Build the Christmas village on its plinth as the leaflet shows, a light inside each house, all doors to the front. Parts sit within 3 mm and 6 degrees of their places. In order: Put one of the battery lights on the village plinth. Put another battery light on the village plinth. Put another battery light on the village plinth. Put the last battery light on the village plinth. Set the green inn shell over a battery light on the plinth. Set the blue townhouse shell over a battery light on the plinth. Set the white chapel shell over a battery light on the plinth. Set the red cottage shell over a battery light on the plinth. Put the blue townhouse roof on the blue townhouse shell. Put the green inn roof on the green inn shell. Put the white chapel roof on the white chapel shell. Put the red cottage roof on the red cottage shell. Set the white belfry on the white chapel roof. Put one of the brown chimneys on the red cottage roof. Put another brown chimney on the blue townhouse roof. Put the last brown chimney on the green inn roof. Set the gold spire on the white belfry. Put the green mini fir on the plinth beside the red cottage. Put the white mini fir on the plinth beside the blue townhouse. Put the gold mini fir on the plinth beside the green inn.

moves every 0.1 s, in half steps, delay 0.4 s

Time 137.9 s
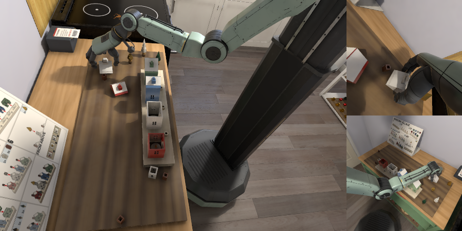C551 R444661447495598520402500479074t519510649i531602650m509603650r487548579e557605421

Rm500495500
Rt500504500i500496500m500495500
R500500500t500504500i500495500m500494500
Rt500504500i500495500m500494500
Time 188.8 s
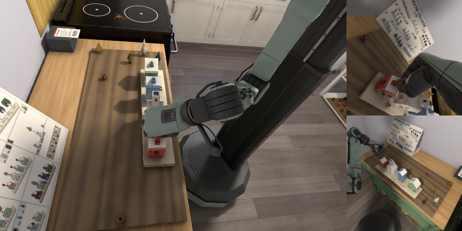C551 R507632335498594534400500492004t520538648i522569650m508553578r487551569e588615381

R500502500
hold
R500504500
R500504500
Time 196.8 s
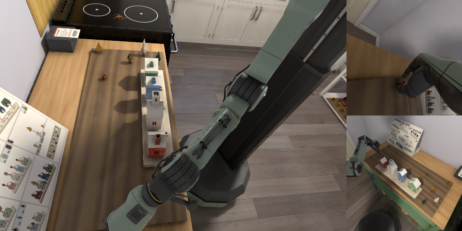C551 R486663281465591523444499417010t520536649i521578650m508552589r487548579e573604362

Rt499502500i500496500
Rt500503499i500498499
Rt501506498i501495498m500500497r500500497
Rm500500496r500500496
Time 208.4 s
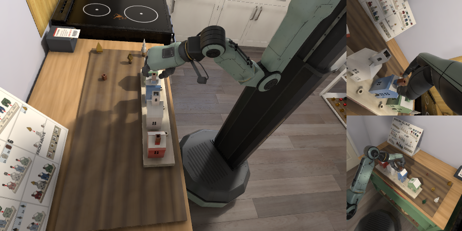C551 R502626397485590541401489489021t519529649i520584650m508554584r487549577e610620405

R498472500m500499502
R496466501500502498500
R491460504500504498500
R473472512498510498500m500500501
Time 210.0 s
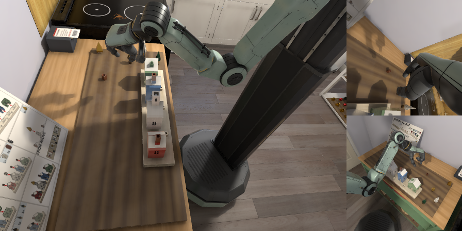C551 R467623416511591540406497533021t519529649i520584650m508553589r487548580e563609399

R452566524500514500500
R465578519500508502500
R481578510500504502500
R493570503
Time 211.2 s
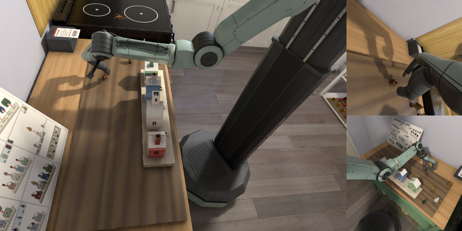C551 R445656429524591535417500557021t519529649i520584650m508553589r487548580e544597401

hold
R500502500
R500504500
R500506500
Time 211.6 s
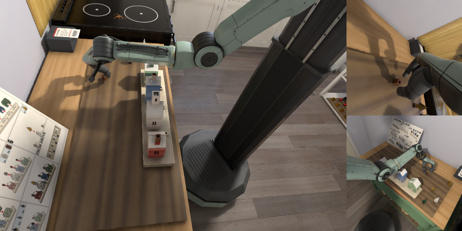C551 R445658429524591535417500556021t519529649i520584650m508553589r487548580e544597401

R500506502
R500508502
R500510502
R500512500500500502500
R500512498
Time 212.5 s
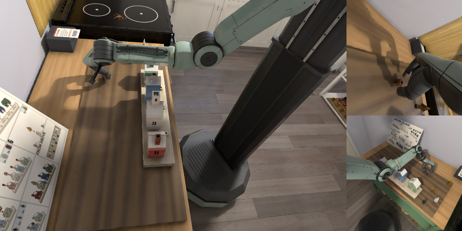C551 R444662429523591535417499556021t519529649i520584650m508553589r487548580e544597401

hold
hold
hold
Rt500504500i500496500
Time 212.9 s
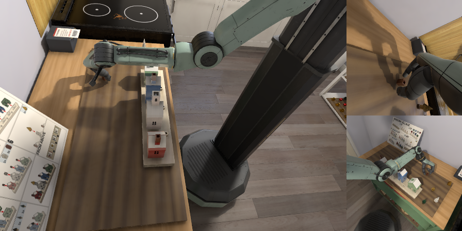C551 R444663429523591535417499556021t519529649i520584650m508553589r487548580e544597401

Rt500505500i500495500
Rt500505500i500495500
Rt500505500i500495500
Rt500504500i501495500
Rt500504500i501495500
Rt500504500i501495500
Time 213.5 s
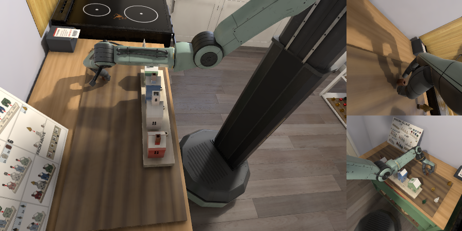C551 R444663429523591535417499556014t520533649i520580650m508553589r487548580e544597401

Rt500505500i500495500
Rt500505500i500495500
Rt500501500i500499500
Rt500504498i501495498m500500499r500500499
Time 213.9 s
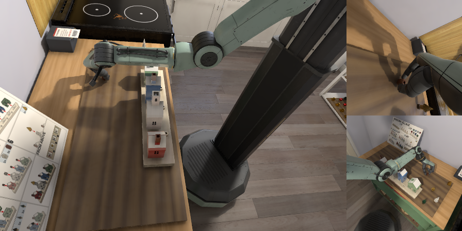C551 R444663429523591535417499556006t520538649i521574650m508553590r487548580e544597401

Rt500506498i501493498m500499496r500500496
Ri501494498
Rt501508498i501494498m500500496r500500496
Rm500500496r500500497
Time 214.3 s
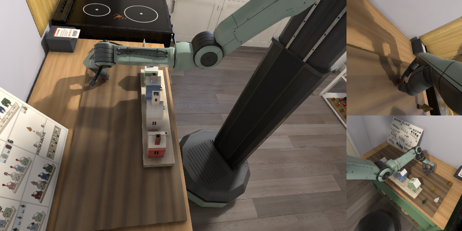C551 R444663429523591535417499556004t520540649i521572650m508553590r487548579e544597401

Rm500500496r500500497
Rt501507498m500500496r500501497
R500498500
R502492500m500500497r500501497
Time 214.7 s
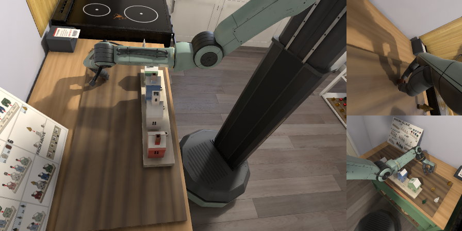C551 R444663429523591535417499556002t519540649i522571650m508553584r487549574e544597401

R504484501
R504474499m500501498r500501498
R502462498
R500450500
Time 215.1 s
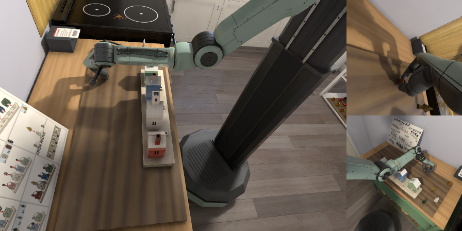C551 R444663429523591535417499556002t519541648i522571650m508553580r487550571e544597401

R500442500
R498434500
R504424499500498498500
R513416499500494498500
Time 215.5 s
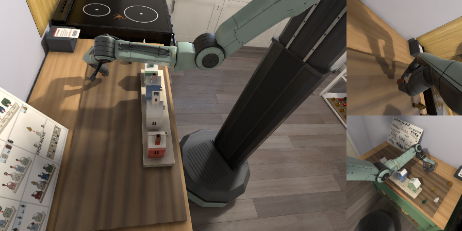C551 R445654429522591535417499556003t519541648i522571650m508554578r487551569e545598401

R527420500500490500500
R543434500500486500500
R556446498502482500500
R567460495502478500500
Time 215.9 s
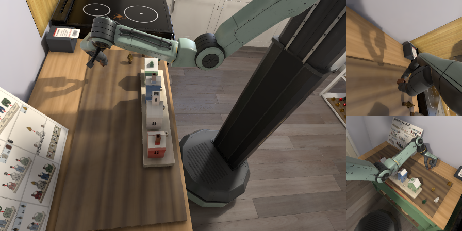C551 R446638429522591535416499554003t519541648i522571650m508554578r487551569e546599401

R576474493502476500500
R583482494502474500500
R589484498502470500500
R593486499502468500500
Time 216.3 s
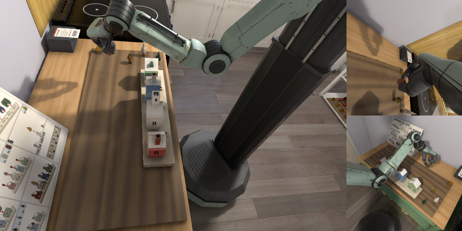C551 R457625428515591539409497542003t519541648i522571650m508554578r487551569e557606402

R593488499502470500500
R589492498502472500500
R583496496500472500500
R568504497500476500500
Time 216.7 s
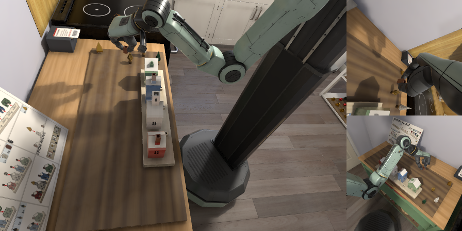C551 R476621427503591542402494520003t519541648i522571650m508554578r487551569e577615404

R554514498500482498500
R535526500500490498500
R515532499
R504528499
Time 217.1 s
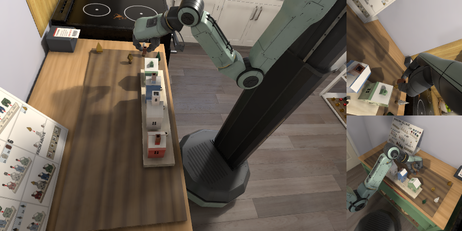C551 R493620426493590543400493499003t519541648i522571650m508554578r487551569e597619405

R500518500
R500510500
hold
hold
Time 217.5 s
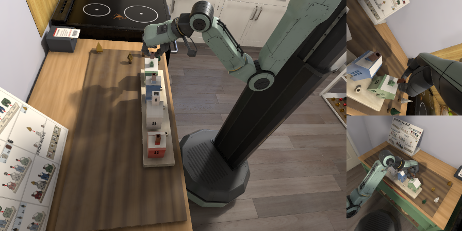C551 R498625426492590543400493494003t519541648i522571650m508554578r487551569e605620405

hold
hold
R502500500
R502502500
R500504500500498502500
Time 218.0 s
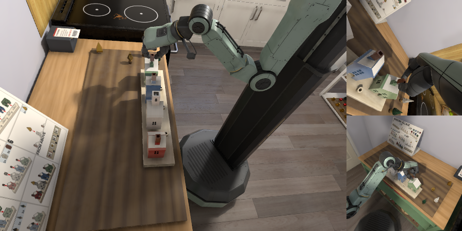C551 R498627426492590543400494494003t519541648i522571650m508554578r487551569e606620405

R500504500
R500504502
R502502502498500500500
R502502502
hold
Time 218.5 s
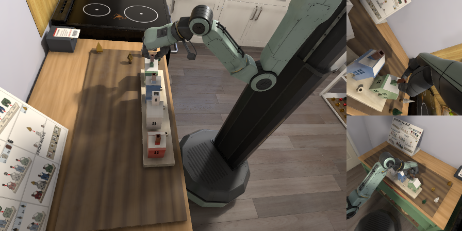C551 R498627426491590542400493494003t519541648i522571650m508554578r487551569e607620405

Rt502506499
hold
hold
R498500498
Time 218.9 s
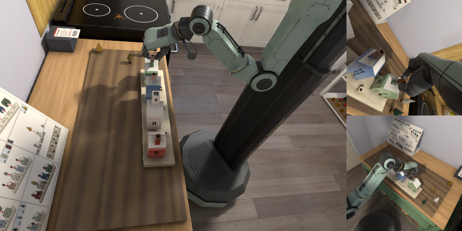C551 R498628427491591541400493494003t519541648i522571650m508554578r487551569e607620405

hold
R498502498
hold
R500504500
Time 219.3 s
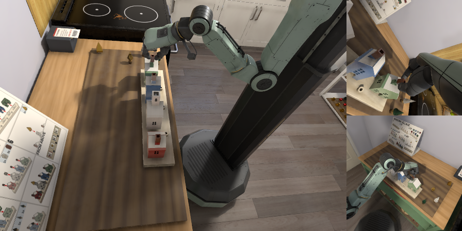C551 R498628427491591541400493494003t520541649i522571650m508554578r487551569e607620405

hold
R500504500
hold
R502504498
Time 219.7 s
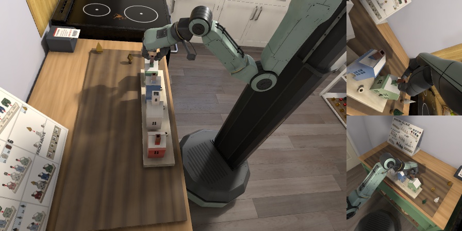C551 R498629426491591542400493494003t520541649i522571650m508554578r487551569e607620405

R502504500
R500504500
R500504500
R500504502
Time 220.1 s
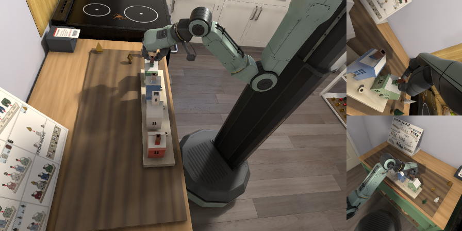C551 R498629426491591542400493494003t520541649i522571650m508554578r487551569e608620405

R500504502
hold
R500502500
R500504500
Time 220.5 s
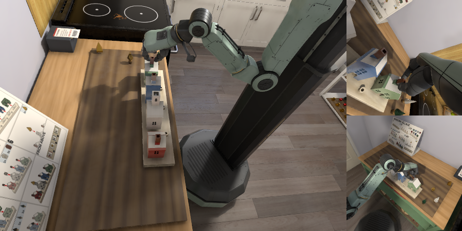C551 R498630426491591542400493494003t520541649i522571650m508554578r487551569e608620405

hold
R500502498
R500504500
hold
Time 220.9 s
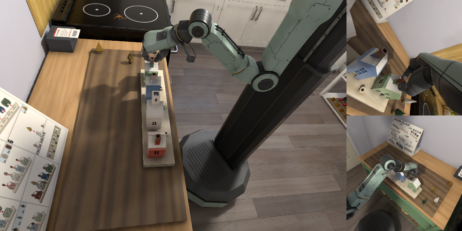C551 R498631426491591541400493494003t520541649i522571650m508554578r487551569e609620405

R500500500
hold
hold
hold
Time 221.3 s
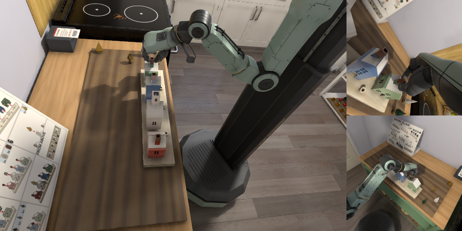C551 R498631426491591542400493494003t520541649i522571650m508554578r487551569e609620405

hold
R500500500
Rt500505499i500495499
Rt500502500i500498500
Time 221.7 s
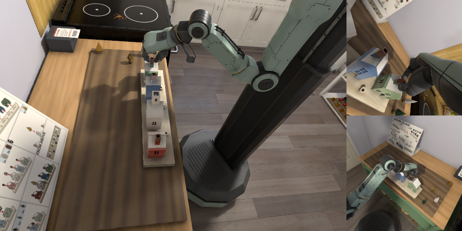C551 R498631426491591542400493494003t520541649i522571650m508554578r487551569e609620405

Rt500499500i501500500
Ri500500499
Ri500501500
Rt501499500
Rt501497500i500503500
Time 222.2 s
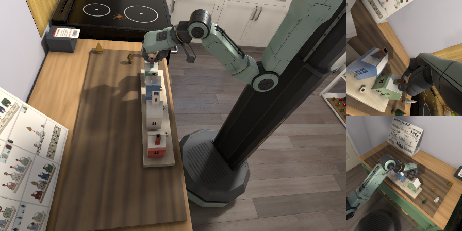C551 R498631426491591542400493494004t520540649i521572650m508554578r487551569e609620405

Rt500493500i499506500m500500502r500499503
Rt499491500i498509500m500501504r500499506
Rt499490500i498511500m500499508r500499507
Rt500491500i499510500r500499506
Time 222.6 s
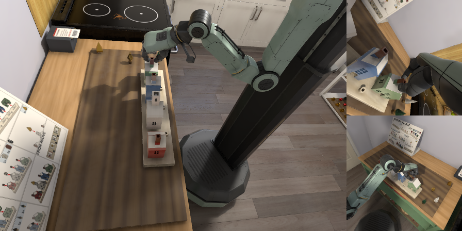C551 R498631426491591542400493494006t520539649i522573650m508554578r487551569e609620405

Rm500500503r500499504
Rm500500503r500499503
Rr500500502
hold
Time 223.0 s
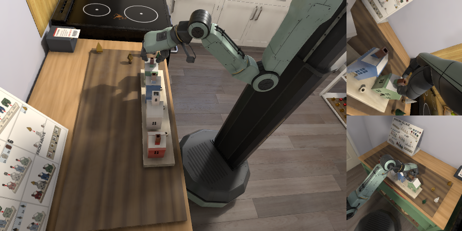C551 R498631426491591542400493494021t519528649i520584650m508553584r487549576e609620405

Rm500500502
hold
R500494500
R500486502
R498476500
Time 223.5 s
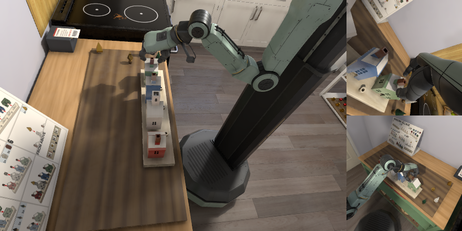C551 R498631426491591542400493494028t520524649i520589650m508553589r487549580e609620405

R496466499
R488458508500498500500
R475458519
R456476533500496498500
R440496548500494498500
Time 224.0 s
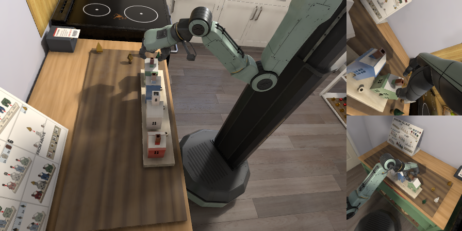C551 R498627426491591542400493494028t520524649i520589650m508553590r487549580e606620405

R428508555500494498500
R421510560500494498500
R422512564500494498500
R424514565500492500500
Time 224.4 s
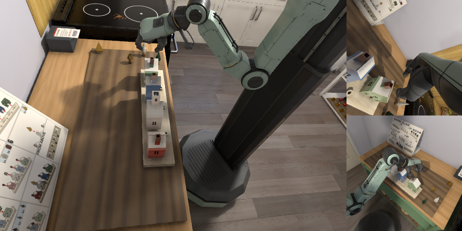C551 R491621432490590541401494491028t520524649i520589650m508553590r487549580e593619407

R422514562502492500500
R421512558502492500500
R420512556500492500500
R421512558500492500500
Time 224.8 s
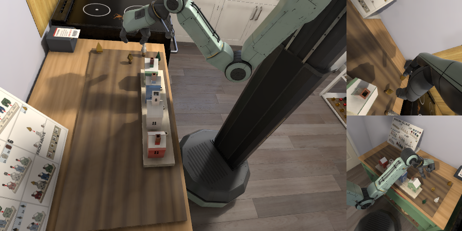C551 R474623445491591541401496486028t520524649i520589650m508553590r487549580e577615413

R420512562502492500500
R420512564502494500500
R425512561500494500500
R428514553500492500500
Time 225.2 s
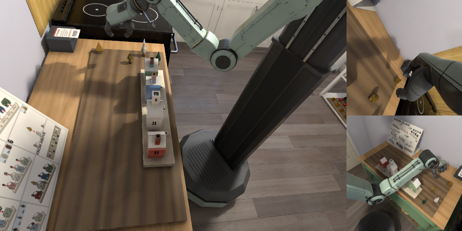C551 R456626459490591540402498480028t520524649i520589650m508553590r487549580e562608421

R438534547
R454560539502496502500
R474576523502496502500
R490580508
